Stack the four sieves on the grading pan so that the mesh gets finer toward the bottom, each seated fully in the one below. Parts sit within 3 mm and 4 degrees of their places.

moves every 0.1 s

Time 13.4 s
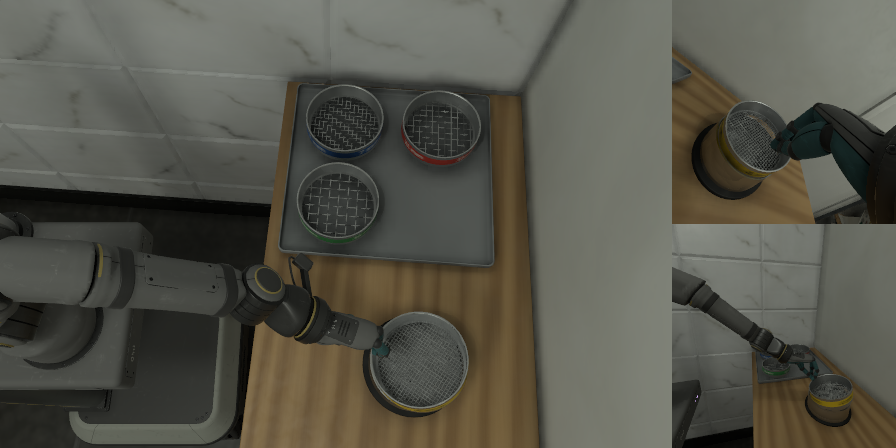C570 R513702274535593486587462468000t511541603i518539604m503543606e408624282

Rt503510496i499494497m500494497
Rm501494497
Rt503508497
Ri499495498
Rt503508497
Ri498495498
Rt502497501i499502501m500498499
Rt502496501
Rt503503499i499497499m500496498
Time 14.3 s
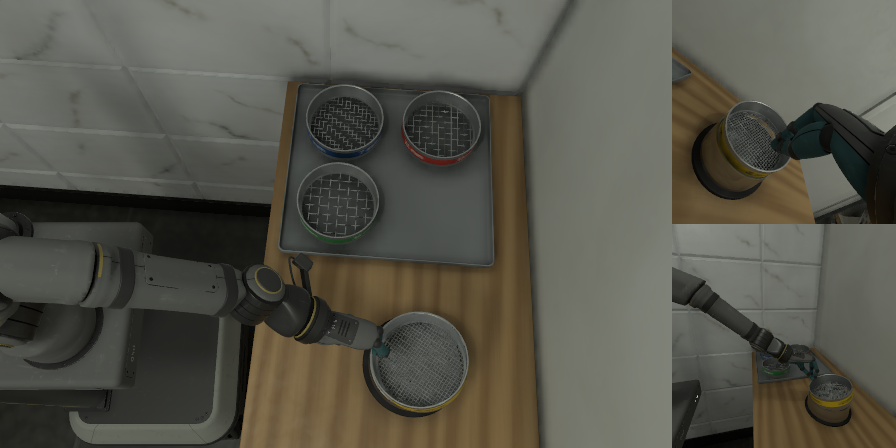C570 R513702274535593486587462468000t510540603i518540605m503543606e408624282

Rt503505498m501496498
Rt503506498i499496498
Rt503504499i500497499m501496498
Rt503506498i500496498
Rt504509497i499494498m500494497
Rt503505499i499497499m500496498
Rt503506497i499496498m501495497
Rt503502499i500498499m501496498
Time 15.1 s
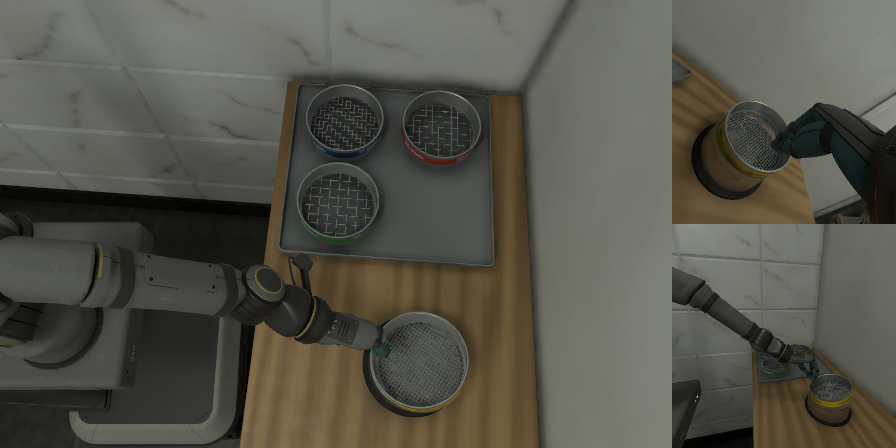C570 R513702274535593486587462468000t510542603i517539604m503543606e408624282

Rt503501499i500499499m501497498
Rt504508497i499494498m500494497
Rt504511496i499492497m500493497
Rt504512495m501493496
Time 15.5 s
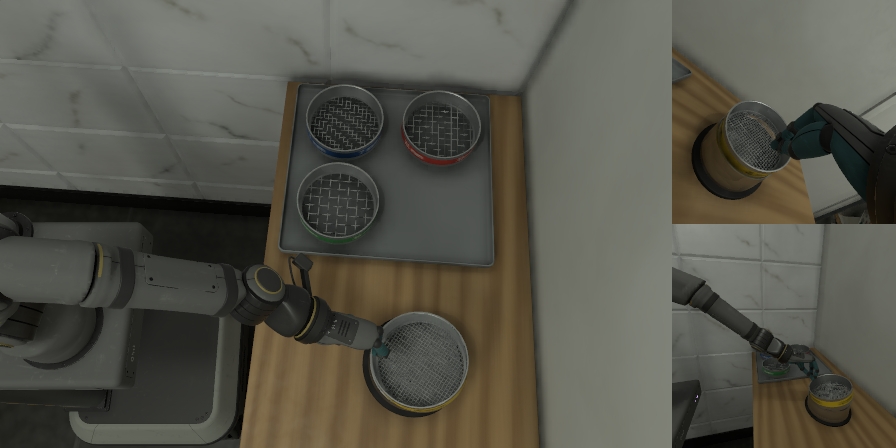C570 R513702274535593486587462468000t510542603i518539604m502543606e408624282

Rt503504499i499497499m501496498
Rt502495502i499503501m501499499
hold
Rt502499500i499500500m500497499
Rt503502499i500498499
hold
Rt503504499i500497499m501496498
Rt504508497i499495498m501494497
